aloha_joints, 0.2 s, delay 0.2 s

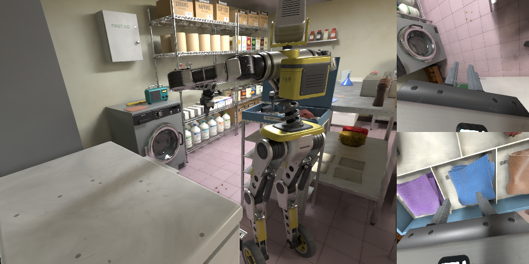R joints 79 62 -98 114 79 -78 116, 376 -265 901, -4 -2 -100, -89 -46 4, 60. L joints 72 72 -90 127 53 -67 -29, 418 271 939, 42 -1 -91, -91 3 -42, 22. Torso joints 464. Base. Camera -746 714 1266, 89 -29 -34, -33 -94 -6
[1.257, 1.249, -1.568, 2.211, 0.926, -1.162, -0.507, 0.20, 1.374, 1.076, -1.712, 1.984, 1.377, -1.360, 2.031, 0.55, 0.464, 0.000, 0.000, 0.000]

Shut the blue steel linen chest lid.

[1.257, 1.248, -1.568, 2.211, 0.926, -1.162, -0.506, 0.20, 1.460, 1.101, -1.697, 2.026, 1.448, -1.426, 2.033, 0.55, 0.465, 0.000, 0.000, 0.000]
